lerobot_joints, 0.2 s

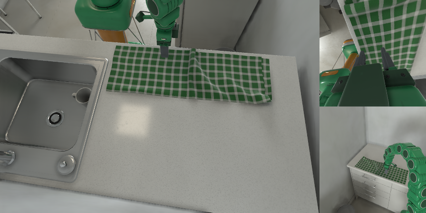R joints 43 7 4 26 -10 19 -41, 425 -394 977, 0 -1 -100, 1 -100 1, 47. Camera 491 -854 1564, -9 34 -93, 99 13 -5
{"j1.pos": 43.0, "j2.pos": 7.2, "j3.pos": 4.0, "j4.pos": 25.5, "j5.pos": -9.6, "j6.pos": 18.7, "j7.pos": -41.0, "grip.pos": 50}

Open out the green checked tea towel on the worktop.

{"j1.pos": 39.7, "j2.pos": 8.3, "j3.pos": 3.4, "j4.pos": 24.9, "j5.pos": -7.6, "j6.pos": 18.3, "j7.pos": -38.4, "grip.pos": 50}
